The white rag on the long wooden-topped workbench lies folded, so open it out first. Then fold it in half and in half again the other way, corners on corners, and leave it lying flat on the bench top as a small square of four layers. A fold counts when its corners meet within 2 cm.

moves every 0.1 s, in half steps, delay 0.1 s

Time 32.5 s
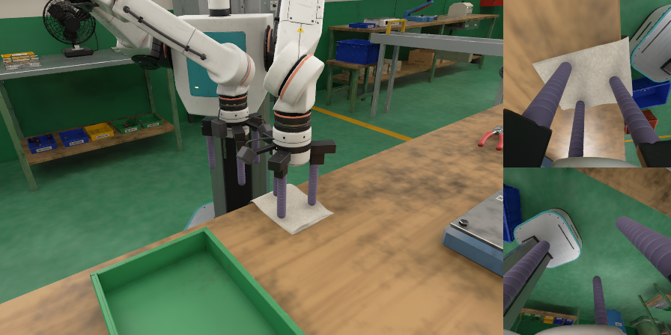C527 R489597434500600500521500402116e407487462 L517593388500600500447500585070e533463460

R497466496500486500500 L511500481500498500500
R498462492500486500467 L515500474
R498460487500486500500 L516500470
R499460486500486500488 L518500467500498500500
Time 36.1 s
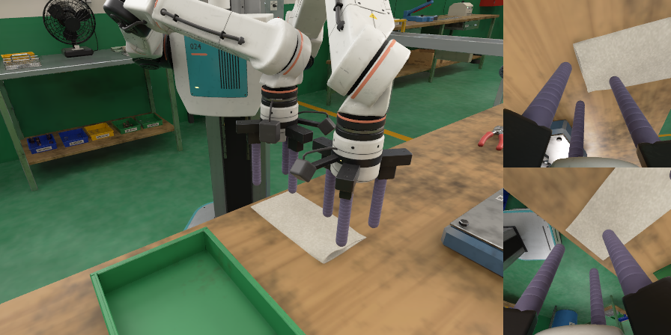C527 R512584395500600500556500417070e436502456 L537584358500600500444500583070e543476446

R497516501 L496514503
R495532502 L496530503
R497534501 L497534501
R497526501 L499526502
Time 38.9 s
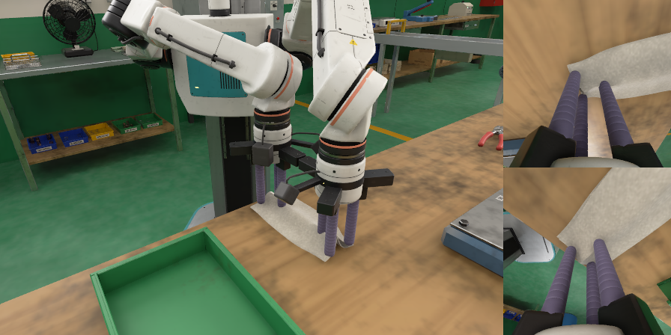C527 R509592391502600501556500417034e435508454 L532592357502600501444500583035e539480443

R499498502
L499500502
hold
hold
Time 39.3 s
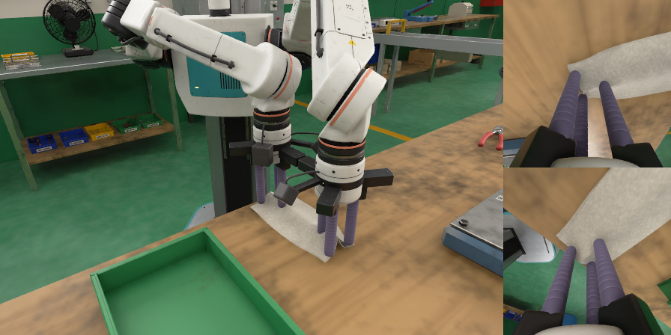C527 R509592391503600502556500417034e435508453 L532592358503600502444500583035e538480443

R498498503501500498500 L499500502502498497500
L499498502
R497498501501500498500 L498498503503500495500
R499498502501500498500
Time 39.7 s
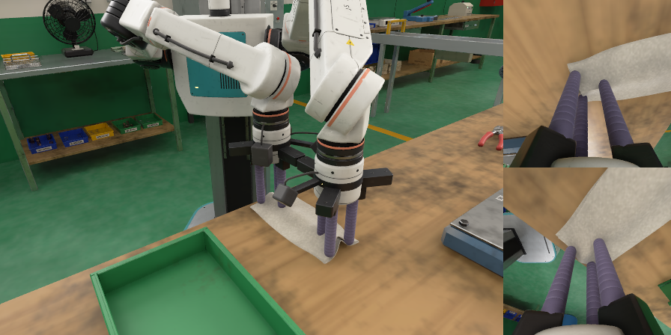C527 R509592391503600502556500417034e434508453 L532592358504600503444500583035e537481442

hold
L501500503501500498500
hold
hold
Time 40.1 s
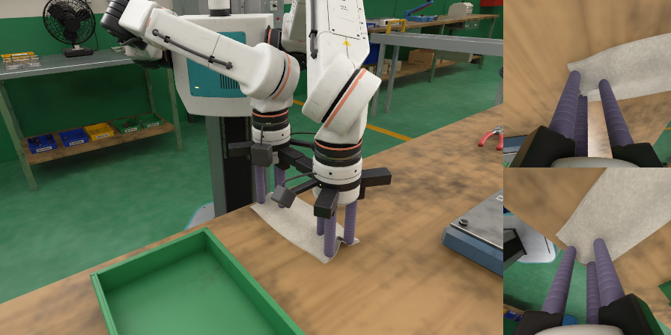C527 R510592391504600503556500417034e434508453 L532592358506600504444500583035e536481442

L499500502498500503500
L499500502494500506500
L501502503494500506500
L501502503496500507509
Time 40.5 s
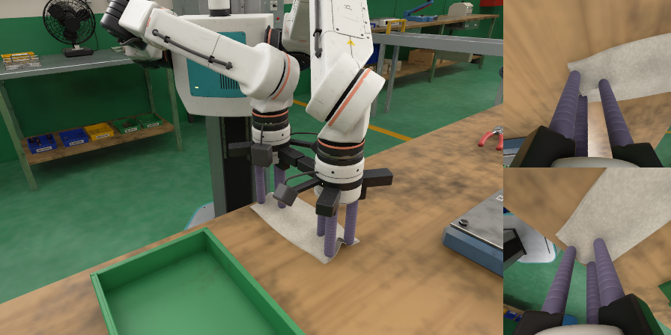C527 R510592391504600503556500417034e434508453 L532592358503600502444500583035e538480442

L503500502
L507500504499500502518
L510500503
L510500503498500499509
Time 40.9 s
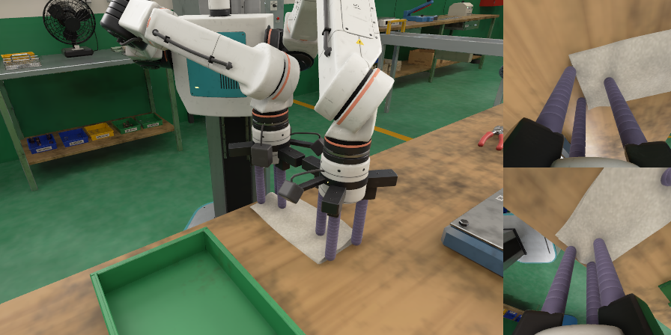C527 R509592391504600503556500417034e434509453 L533593358500600500444499583053e540480443

L511500504
L511500504500500500508
L510500503
L508500502
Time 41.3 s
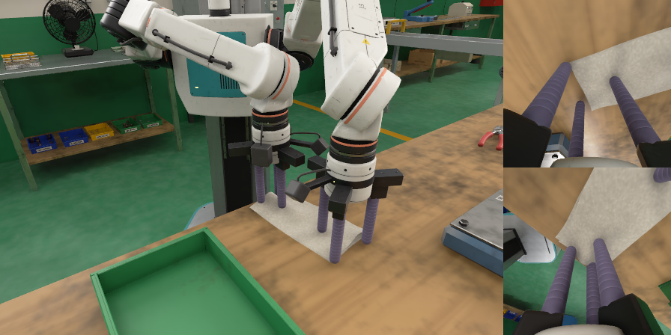C527 R509592391504600503556500417034e434508453 L535593358500600500444500583070e542479444

L505500503
L503498504
hold
hold
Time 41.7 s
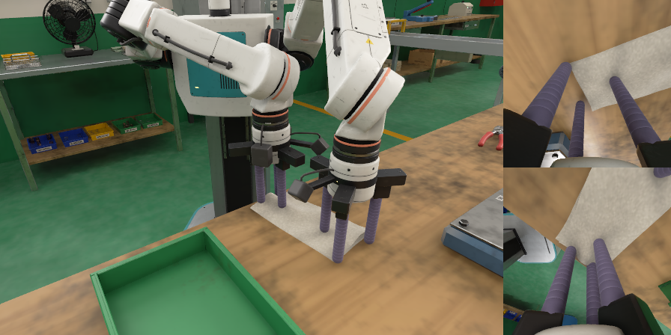C527 R510592391504600503556500417034e434508453 L536593358500600500444499583070e542479444

hold
L501494503498496499500
L504490505500492500500
L511490509500486500500
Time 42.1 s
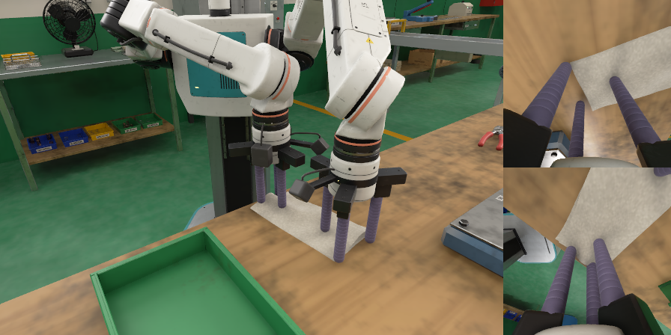C527 R510592391504600503556500417034e434508453 L536592358500600500442500582070e542479444

L517494511498482499500
L510500510500488500500
L503504506
L499504502
